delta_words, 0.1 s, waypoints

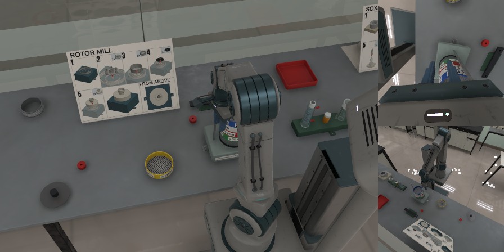R 107 1018 822, 0 100 0, -45 0 89, 27. Base. Camera 1238, 0 78 62, 100 0 0

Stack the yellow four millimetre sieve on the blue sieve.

R left 40 down 20 near 12 cw 2 tipleft 1 B500500500
